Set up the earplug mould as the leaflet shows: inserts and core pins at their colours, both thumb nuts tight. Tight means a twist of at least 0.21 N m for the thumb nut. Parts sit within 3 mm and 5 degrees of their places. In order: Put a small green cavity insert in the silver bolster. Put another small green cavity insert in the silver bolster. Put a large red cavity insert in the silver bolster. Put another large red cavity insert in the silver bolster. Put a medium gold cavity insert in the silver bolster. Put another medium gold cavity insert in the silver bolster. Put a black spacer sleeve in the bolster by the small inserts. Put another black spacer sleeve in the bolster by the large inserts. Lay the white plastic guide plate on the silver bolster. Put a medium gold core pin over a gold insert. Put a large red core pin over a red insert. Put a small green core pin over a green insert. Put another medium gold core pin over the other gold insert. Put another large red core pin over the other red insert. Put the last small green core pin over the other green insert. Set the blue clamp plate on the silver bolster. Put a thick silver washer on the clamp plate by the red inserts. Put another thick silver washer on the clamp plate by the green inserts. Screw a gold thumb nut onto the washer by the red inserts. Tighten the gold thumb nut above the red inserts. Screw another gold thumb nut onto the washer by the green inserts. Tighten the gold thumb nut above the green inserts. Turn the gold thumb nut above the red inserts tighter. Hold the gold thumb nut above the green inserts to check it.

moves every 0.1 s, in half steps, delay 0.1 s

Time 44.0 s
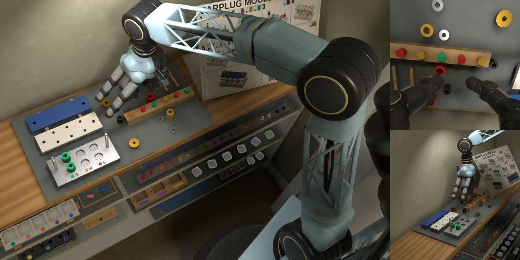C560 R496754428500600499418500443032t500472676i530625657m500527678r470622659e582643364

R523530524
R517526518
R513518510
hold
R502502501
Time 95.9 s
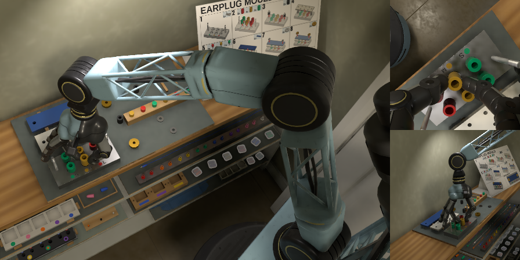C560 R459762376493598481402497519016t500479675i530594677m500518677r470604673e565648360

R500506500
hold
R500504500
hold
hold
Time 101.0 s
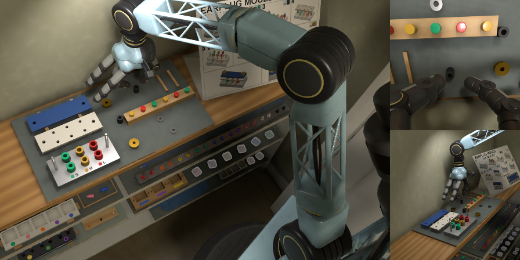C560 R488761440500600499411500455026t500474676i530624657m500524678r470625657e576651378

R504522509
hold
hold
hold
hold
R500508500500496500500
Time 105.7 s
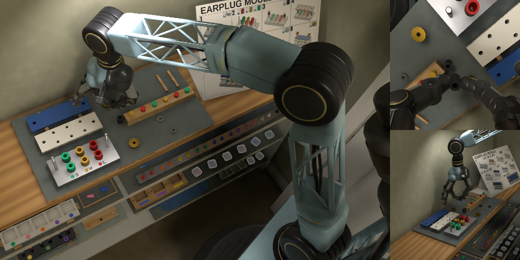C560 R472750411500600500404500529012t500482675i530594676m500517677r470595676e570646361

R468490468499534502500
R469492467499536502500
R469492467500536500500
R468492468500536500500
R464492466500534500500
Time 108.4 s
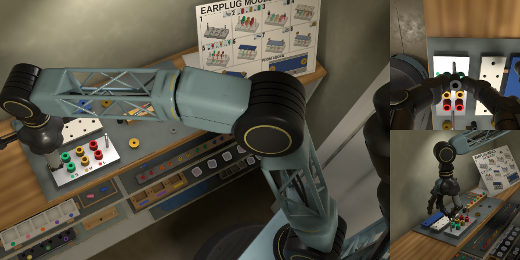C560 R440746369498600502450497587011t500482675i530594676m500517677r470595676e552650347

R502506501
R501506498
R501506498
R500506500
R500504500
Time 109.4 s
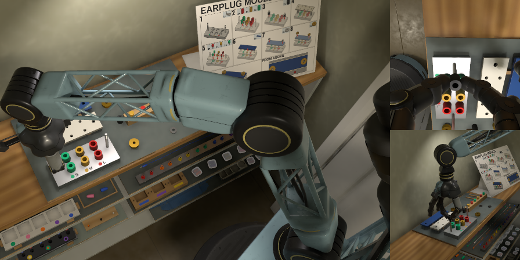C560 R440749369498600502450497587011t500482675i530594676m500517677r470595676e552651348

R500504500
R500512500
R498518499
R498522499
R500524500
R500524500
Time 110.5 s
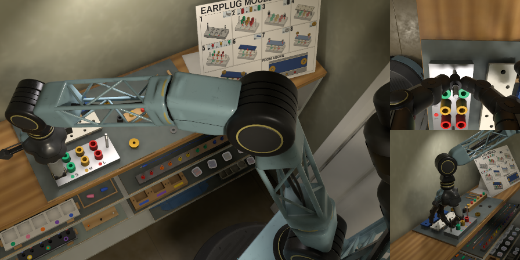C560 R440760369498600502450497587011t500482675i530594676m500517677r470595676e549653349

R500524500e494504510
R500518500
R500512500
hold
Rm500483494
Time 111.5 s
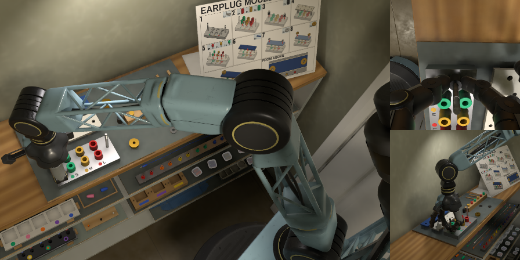C560 R440765369498600502450497587013t500481675i530594676m500517678r470595676e548653350

Rt500499500m500501500
Rt500499500
Rt500499500m500501500
Rt500495500i500502499m500504500r500502499
Rt500494500i500515492m500506500r500515492
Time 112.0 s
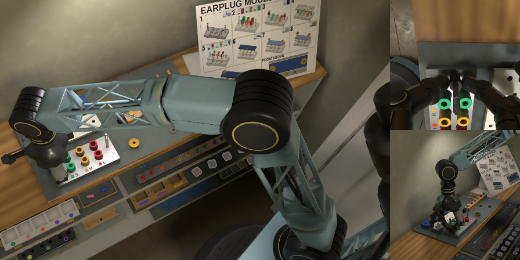C560 R440765369498600502450497587017t500479675i530594676m500520678r470595676e548653350

Ri500520489r500517491
Ri500520488r500516490
Ri500517488r500516489
Ri500512491r500513490
hold
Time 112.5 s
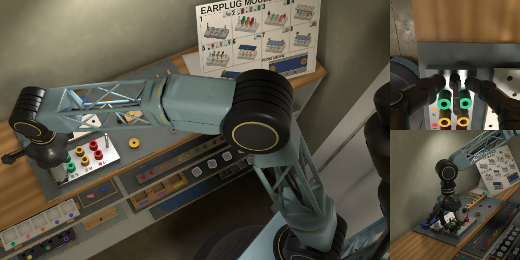C560 R440765369498600502450497587028t500474675i530621660m500525678r470621661e548653350

Rt500499500r500504497
Ri500501499r500503497
hold
hold
R500488500i500502498
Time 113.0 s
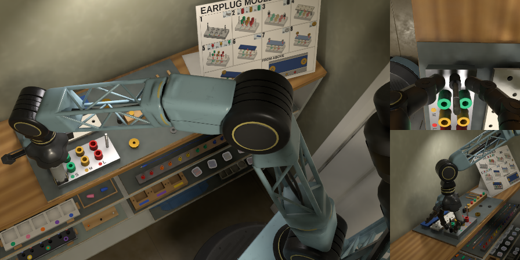C560 R440765369498600502450497587028t500473675i530623659m500525678r470624657e548653350

R500474500
R500458500
R500448500
R502444501500502500500
R505446508498502499500
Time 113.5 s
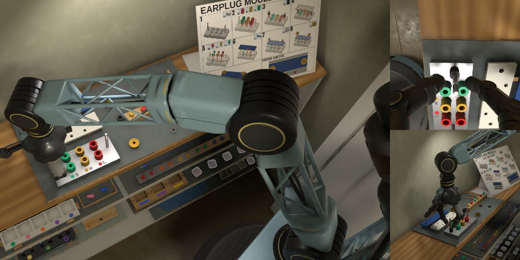C560 R440754369498600502451497587028t500473675i530623659m500525678r470625657e551651349

R515454528497506498500
R526464549495512497500
R536482560497516498500
R542500561498518499500
R547506562500520500500
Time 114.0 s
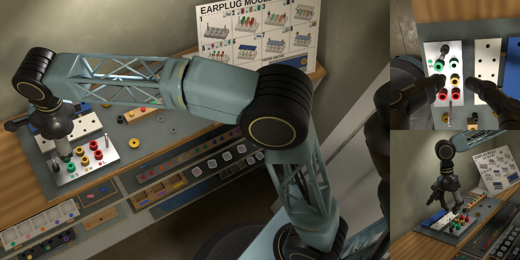C560 R447747381499600500461500592028t500473675i530623659m500525678r470625657e556649351

R547504564500520500500
R546504563501520498500
R546506563501520498500
R549512558500518500500
R553516556500518500500
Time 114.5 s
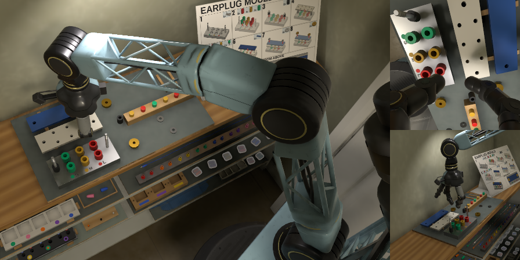C560 R460749398499600500478500598028t500473675i530623659m500525678r470625657e562647353

R556520551500516500500
R555524548500514500500
R558524547501512498500
R554526545501512498500
R539530531500508500500
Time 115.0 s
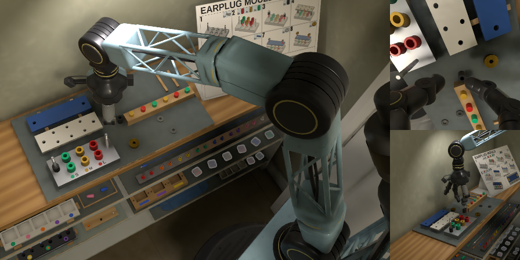C560 R475755411500600500491500600028t500473675i530623659m500525678r470625657e568645355

R523536519500504500500
R509534508
R503524502
hold
hold
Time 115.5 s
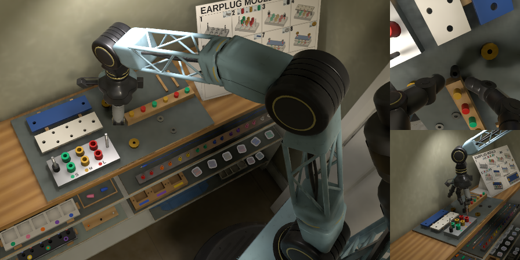C560 R478762413500600500493500600028t500473675i530623659m500525678r470625657e568645357

R500500500500502500500
hold
hold
hold
R500506500
R500512500
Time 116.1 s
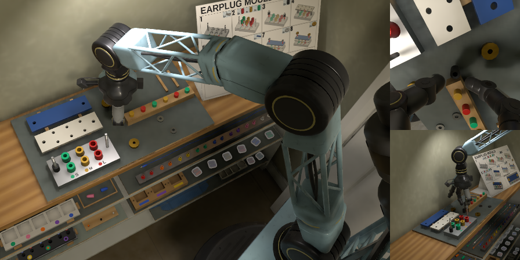C560 R478762413500600500494500600028t500473675i530623659m500525678r470625657e567646357

R500520500
R498524499
R498526499
R500524500
R500520500
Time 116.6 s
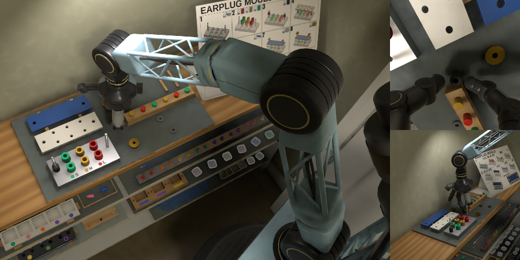C560 R478769413500600500494500600028t500473675i530623659m500525678r470625657e565647358

R500514500
hold
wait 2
Rt500502500i500502498m500497500
Rt500504500m500496500
hold
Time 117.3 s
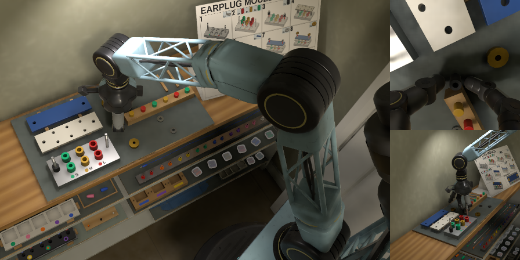C560 R478770413500600500494500600025t500474675i530622659m500523678r470625657e565647359

Rt500504500m500496500
Rt500503500m500496500
Rt500503501m500496501
Rt500503500m500497500
Rt500502500i500502498m500496499r500499501
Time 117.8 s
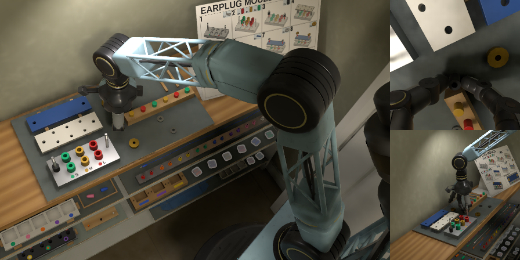C560 R478770413500600500494500600016t500479676i530622659m500518678r470625657e565647359

Rt500508497i500499500m500486494r500495505
Rt500514494i500495504m500478490r500493506
Ri500493506m500480492r500493506
Ri500494505m500482493r500492506
R500496500t500512496i500495503m500483493r500492506
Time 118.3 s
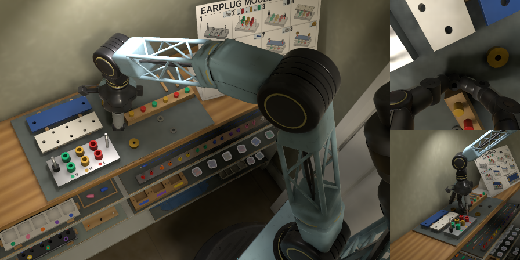C560 R478770413500600500494500600011t500481675i530614666m500515677r470617663e565647359

R500488500t500511496i500495503r500492506
R501476498r500492505
R501468498t500510496i500501499m500484493r500492505
R500462500t500510497m500484494r500493504
R499462502t500509497m500485494r500493504
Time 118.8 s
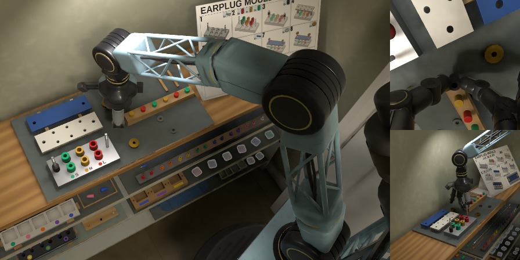C560 R478764413500600500494500600011t500481675i530603674m500515677r470605671e567646357

R497458493500494500500r500494503
R495450481500486500500m500486494r500495503
R493442470500480500500t500508497r500496502
R490440463500478500500m500487495r500496501
R487448459500476500500r500498500
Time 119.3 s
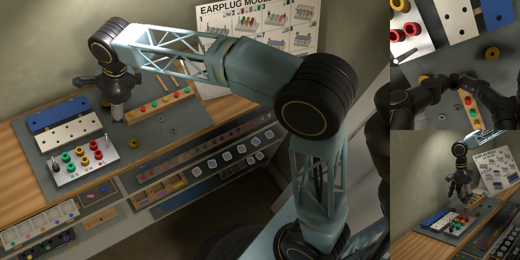C560 R476750407499600500481500598011t500481675i530603674m500516677r470597675e572643352

R488464455501472498500r500498501
R487478452503470499500r500498501
R487482452502470501500m500488495r500498501
R489486453502476501500
R489496456502486501500
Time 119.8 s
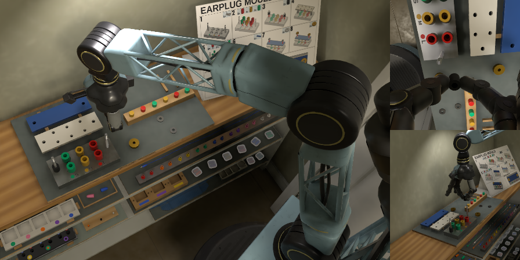C560 R473743395499600502457498590012t500481675i530603674m500516677r470594676e575641347

R493504463500492500500
R495508474
R498512485
R500512493
R501508498
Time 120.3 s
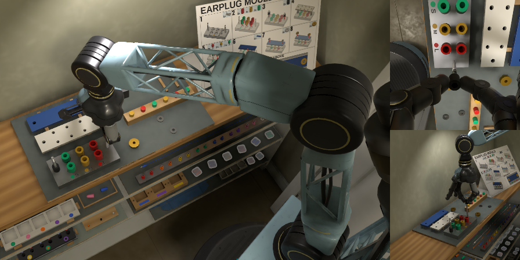C560 R472745388499600502453498588012t500481675i530603674m500516677r470594676e575641346

hold
R500500500
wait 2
R499500502
R498502503
hold
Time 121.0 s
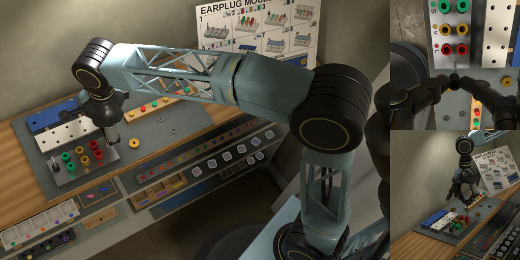C560 R471746388499600502454498589012t500481675i530603674m500516677r470594676e574641346

R500502500
R500504500
R500506500
R500506500
R500506500
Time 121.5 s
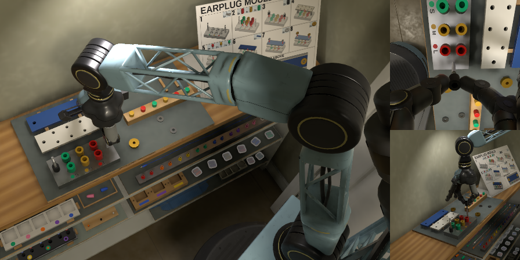C560 R471747389499600502454498589012t500481675i530603674m500516677r470594676e574641346

R500506500
R500506500
R501504498
R500506500
hold
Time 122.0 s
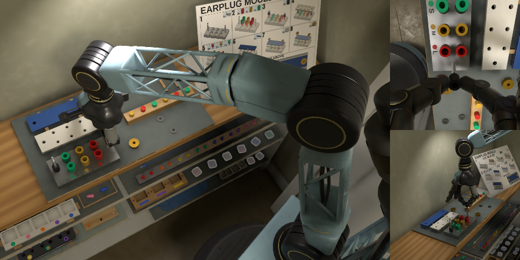C560 R471749388499600502454498589012t500481675i530602674m500516677r470594676e574641346

hold
hold
R500504500
R500510500
R500518500
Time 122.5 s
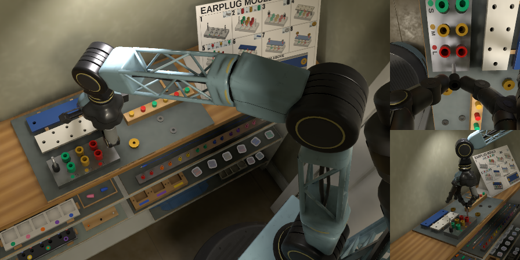C560 R471750389499600502454498589012t500481675i530602674m500516677r470594676e573641347

R500522500
R502524501
R502524501
R500522500
R500522500
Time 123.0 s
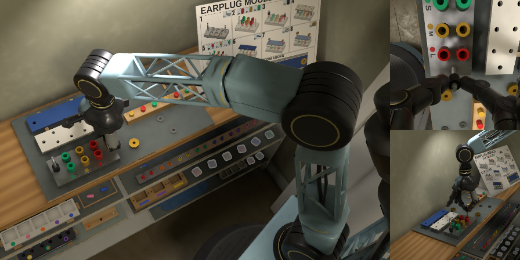C560 R471756389499600502454498589012t500481675i530602674m500516677r470594676e571642348

R500524500
R500524500
R501524498
R501522498
R500518500
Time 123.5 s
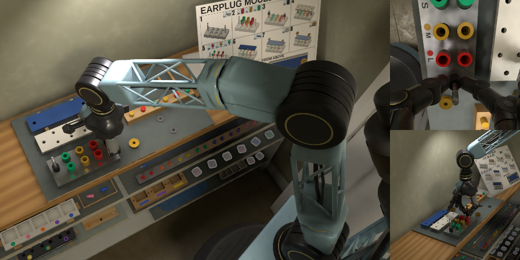C560 R471763388499600502454498589012t500481675i530602674m500516677r470594676e569643349

R499512502
R500506500
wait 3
Rt500504499i500503498m500494498
R500500500t500501500i500501500m500499500
Rt500499500m500501500
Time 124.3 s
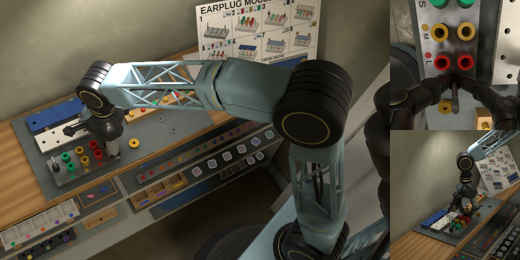C560 R471765388499600502454498589012t500481675i530602674m500516678r470594676e569643349

Ri500501499
Rt500499500m500501500
Rt500498500m500501500r500502499
Rt500494500i500503498m500506500r500507497
Rt500493500i500513491m500507500r500517491
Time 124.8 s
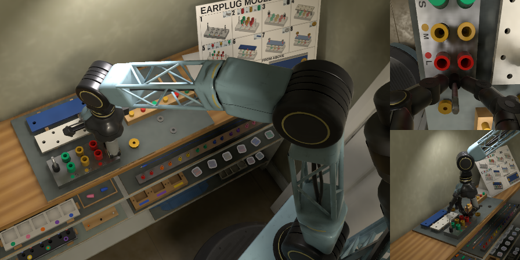C560 R471765388499600502454498589017t500478675i530602674m500518678r470595676e569643349

Rt500495500i500515490r500517490
Ri500515490m500503500r500519487
Ri500511491r500515489
Ri500507494r500511491
Rr500506495
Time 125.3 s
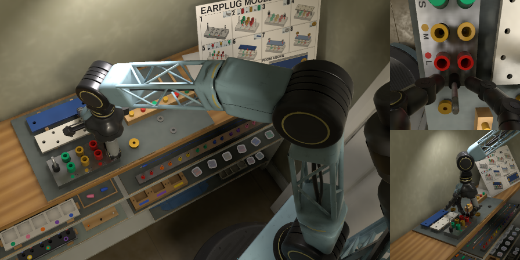C560 R471765388499600502454498589029t500473675i530619662m500525678r470620661e569643349

Ri500505496r500503497
Ri500503497
hold
hold
R502488501
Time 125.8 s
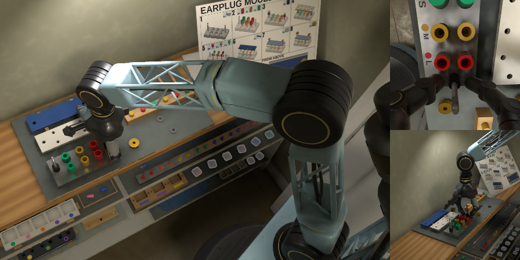C560 R471765388499600502454498589029t500473675i530624658m500525678r470624657e569643349

R500472500
R500456500
R498448499
R498444499
R496446500500496500500
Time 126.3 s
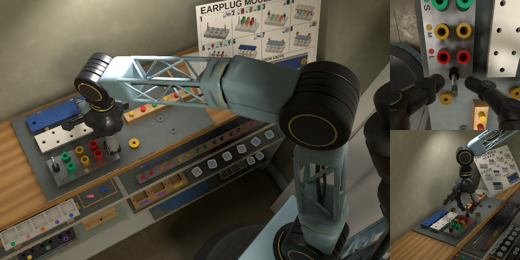C560 R471755388498600502454497589029t500473675i530624657m500525678r470624657e572642347

R483456504498482499500
R475468506497472498500
R477478507497474498500
R485484505497480498500
R492490502
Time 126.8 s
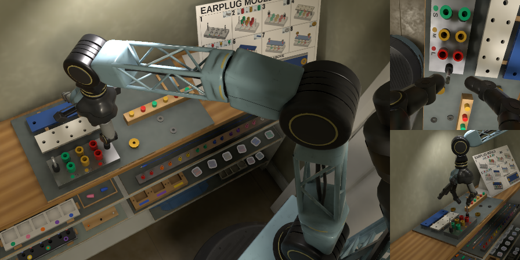C560 R467745389499600500439499579029t500473675i530624657m500525678r470624657e570643349

hold
R500500500
hold
Rt500499501m500501500
Rt500486504m500514503r500500501
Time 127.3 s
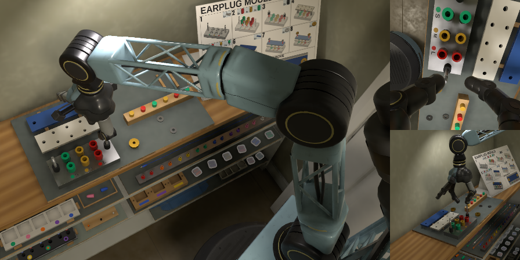C560 R466744390500600499437500577029t500473676i530624657m500525678r470624657e570643349

Rt500455503i500498501m500542503r500498501
Rt500430493i500497502m500568495r500495503
Rt500424481i500495503m500569486r500497501
Rt500444478r500497501
Rt500466481m500530485
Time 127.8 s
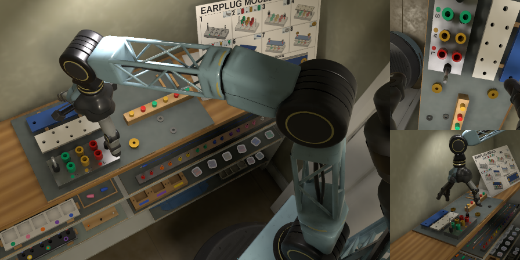C560 R466744390500600499437500577152t500396668i530619660m500601671r470620659e570643349

Rm500518489
Rt500493495
Rt500500499
R500500500500498500500t500512509i500480512m500482511r500481513
R496500502500492500500t500513510i500484510m500485510r500484511e499504509
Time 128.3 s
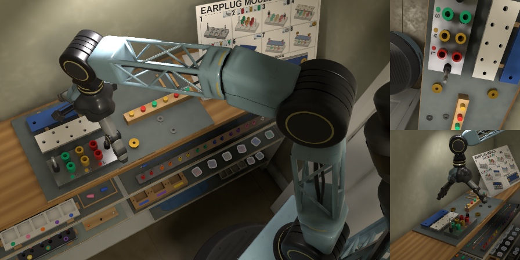C560 R466744390500600499436500577152t500385659i530616663m500615663r470616662e570643349

R492500502500484500500t500507506i500490505m500491505r500490506
R488502504500476500500t500500501i500502498m500502498r500501498
R485502505500468500500
R483502508500466500500t500498498
R481502507500466500500m500501499r500502499
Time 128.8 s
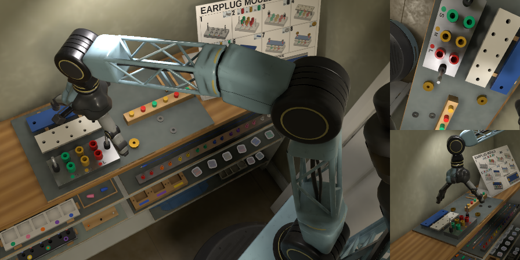C560 R463745391500600499420500560152t500390665i530607667m500608667r470607667e568645353

R482504503502466501500i500501499
R483504504502466501500
R482500506500466500500
R481502507500466500500
R483504508500466500500
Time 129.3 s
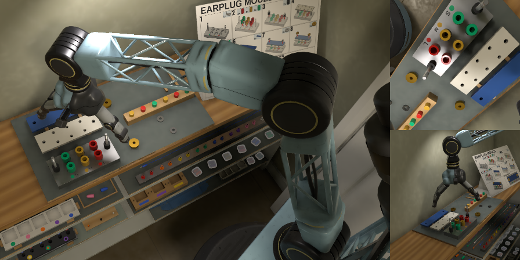C560 R458746392500600500405500531152t500390664i530608666m500608667r470609666e564647357

R482502506500466500500
R482502503500464500500
R482504506500464500500
R484502507500466500500
R482502506500466500500
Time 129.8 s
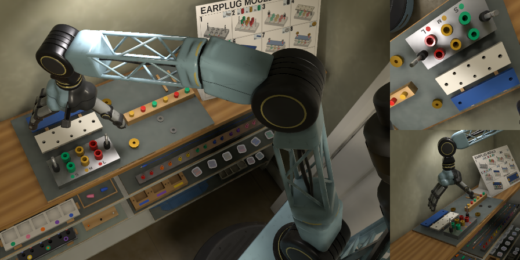C560 R453746394500600500400500498152t500390664i530608666m500608667r470609666e560650361

R482502506500466500500
R482502506500466500500
R484508507500466500500
R482514506499466502500
R483518504501466503500
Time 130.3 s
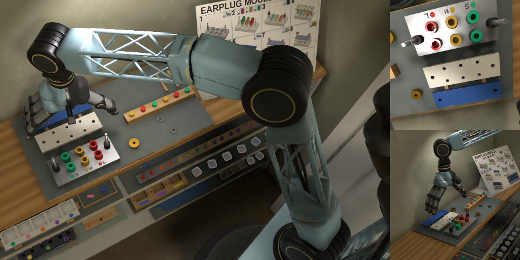C560 R449748395500600499406500465152t500390664i530608666m500608667r470609666e557653365

R485522505502468501500
R489530503500476500500
R492534502500484500500
R497538501
R500542500500498500500
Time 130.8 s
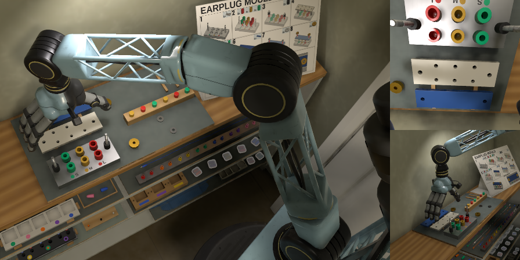C560 R446756396500600500415500448152t500390664i530608666m500608667r470609666e554656369

R500534500
R500522500
R501510498
R500504500
hold
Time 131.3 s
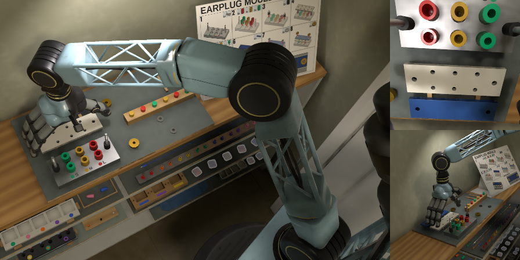C560 R446762396500600500415500448152t500390664i530608666m500608667r470609666e552657370

hold
R501510498500502500500
R502520497
R502528497500504500500
R502530497
R501530498500502500500
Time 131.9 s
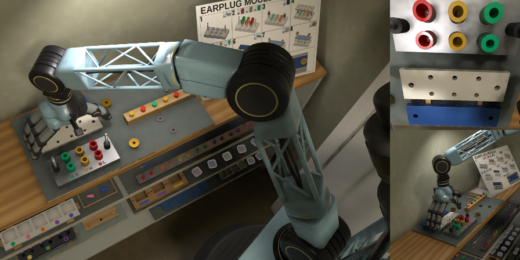C560 R446767395500600500414500450152t500390664i530608666m500608667r470609666e551658370

R501526498
R500518500
R500512500
hold
hold
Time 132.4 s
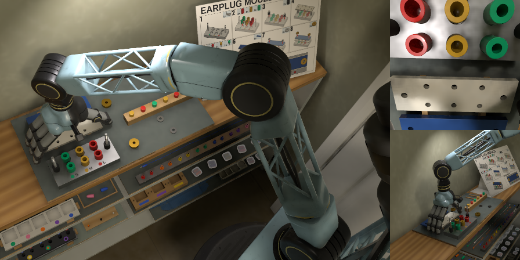C560 R446772395501600500413500450152t500390664i530608666m500608667r470609666e550659371

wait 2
Rt500499500i500498501m500498501r500497502
Rt500503503i500495504m500494504r500493505
Rt500507505i500492506m500491506r500490506
Rt500510507i500490507m500490507r500494504
Rt500506504i500495504m500497503r500495504
